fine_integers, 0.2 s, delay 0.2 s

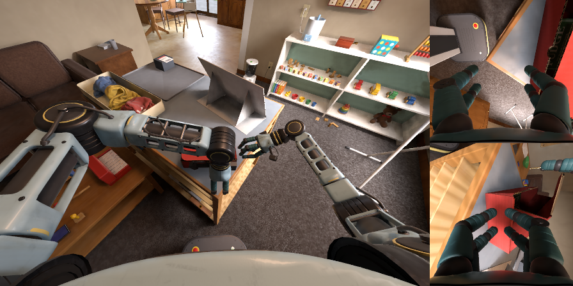R 476 -147 887, -1 82 -57, 0 57 82, 12, tips 19 -15 131, 19 13 131, -19 12 131, -19 -14 131. L 336 -31 925, 4 0 -100, 100 -5 4, 74, tips 18 45 131, 19 -45 131, -19 -45 131, -19 51 131. Base. Head -3 53. Camera 128 -5 1417, 60 -3 -80, -5 -100 0
47553,-14659,88695,135,-27745,-14569,1160,1858,-1453,13100,1857,1327,13075,-1857,1248,13085,-1857,-1426,13102,33633,-3082,92455,22570,21429,442,7418,1848,4518,13104,1857,-4520,13093,-1857,-4531,13114,-1857,5060,13069,0,0,0,-506,9188

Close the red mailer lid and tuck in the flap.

52543,-15303,88290,-567,-28002,-14560,1199,1858,-1468,13105,1857,1377,13074,-1857,1393,13097,-1857,-1414,13102,33428,-3107,92443,22709,21303,416,7424,1848,4495,13105,1857,-4492,13094,-1857,-4592,13115,-1857,4596,13071,-2,8,-1,-496,9186
